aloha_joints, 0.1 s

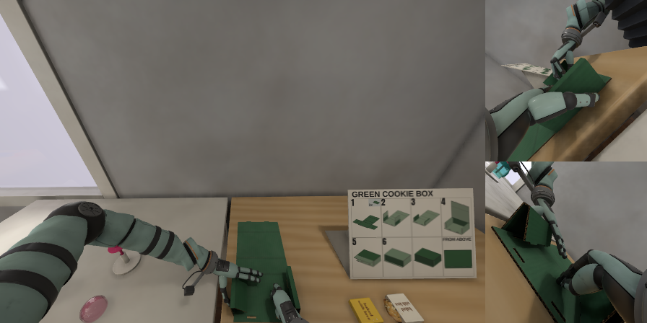R joints -1 16 -38 118 -12 -44 44, 400 -46 771, 48 18 -86, 80 32 51, 0, tips 11 43 101, 17 41 105, 3 44 104. L joints 84 48 -119 93 25 21 36, 431 75 755, 0 -28 -96, -11 95 -28, 81, tips 71 -27 84, 22 -120 81, 4 -129 86. Torso joints 230. Base. Camera 159 11 1382, 87 11 -48, 12 -99 -2
[1.465, 0.839, -2.069, 1.631, 0.438, 0.369, 0.620, 1.00, 0.071, -0.027, 0.084, 0.022, -0.120, 0.081, 0.004, -0.129, 0.086, -0.020, 0.288, -0.667, 2.059, -0.207, -0.773, 0.765, 0.00, 0.011, 0.043, 0.101, 0.017, 0.041, 0.105, 0.003, 0.044, 0.104, 0.230, 0.000, 0.000, 0.000]

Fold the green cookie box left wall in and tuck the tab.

[1.459, 0.836, -2.068, 1.622, 0.436, 0.373, 0.617, 1.00, 0.070, -0.027, 0.085, 0.022, -0.120, 0.082, 0.004, -0.128, 0.086, -0.012, 0.283, -0.667, 2.048, -0.199, -0.780, 0.764, 0.00, 0.013, 0.041, 0.103, 0.017, 0.037, 0.104, 0.004, 0.043, 0.104, 0.230, 0.000, 0.000, 0.000]
